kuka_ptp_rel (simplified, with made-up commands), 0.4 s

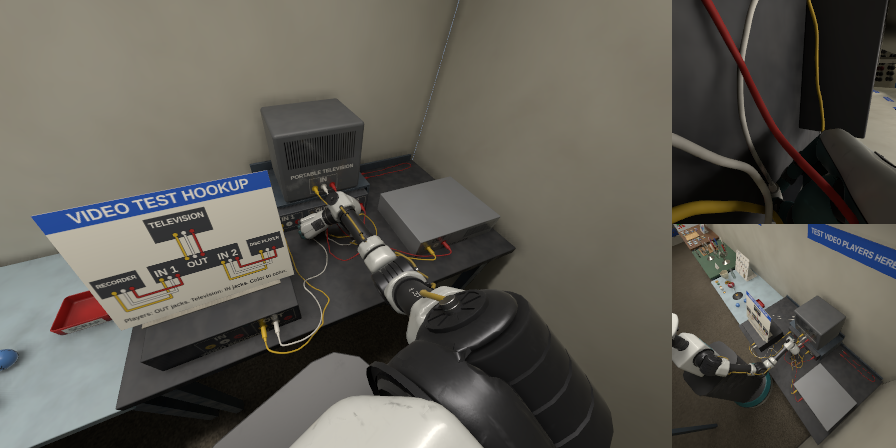R joints 28 26 68 72 -70 -131, 595 -323 15, 74 4 -67, -12 99 -6, 0, tips 15 38 124, 16 59 126, 7 45 63, -10 42 56, -22 42 51. Torso joints 367. Base. Head -38 45. Camera 68 -55 669, 53 -43 -73, -62 -79 1

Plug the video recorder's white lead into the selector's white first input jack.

PTP_REL {A1 -1.53, A2 0.50, A3 3.68, A4 -0.14, A5 -0.26, A6 2.48}
SET_thumb({thumb_x -0.9, thumb_y -6.8, thumb_z 1.7})
SET_index({index_x -1.8, index_y 6.8, index_z 2.5})
SET_middle({middle_x 0.0, middle_y -1.0, middle_z 2.1})
SET_ring({ring_x 0.5, ring_y 1.4, ring_z 1.2})
SET_little({little_x -0.3, little_y -0.1, little_z 1.3})
